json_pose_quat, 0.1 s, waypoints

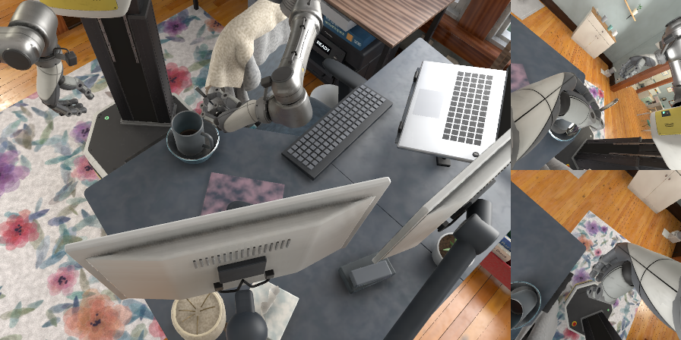R 439 87 256, -34 39 -85, 62 -59 -52, 20, tips 16 33 135, 25 69 135, 7 69 135, -12 69 131. L 403 388 251, -70 -69 -20, -70 61 37, 0, tips 19 -44 122, 19 -58 123, 7 -47 76, -11 -44 67. Camera 1068 511 1095, -48 1 -88, -5 100 3
{"right": {"position": [0.439, 0.087, 0.256], "rotation": [0.256, -0.888, -0.374, 0.084], "gripper": 0.020, "thumb": [0.016, 0.033, 0.135], "index": [0.025, 0.069, 0.135], "middle": [0.007, 0.069, 0.135], "ring": [-0.012, 0.069, 0.131]}, "left": {"position": [0.403, 0.388, 0.251], "rotation": [0.621, 0.425, -0.646, 0.125], "gripper": 0.000, "thumb": [0.019, -0.044, 0.122], "index": [0.019, -0.058, 0.123], "middle": [0.007, -0.047, 0.076], "ring": [-0.011, -0.044, 0.067]}}

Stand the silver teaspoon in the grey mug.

{"right": {"position": [0.440, 0.086, 0.256], "rotation": [0.261, -0.885, -0.375, 0.085], "gripper": 0.021, "thumb": [0.015, 0.033, 0.135], "ring": [-0.011, 0.069, 0.131]}, "left": {"position": [0.409, 0.365, 0.245], "rotation": [0.644, 0.379, -0.650, 0.134], "gripper": 0.001, "thumb": [0.019, -0.047, 0.120], "index": [0.020, -0.054, 0.122]}}
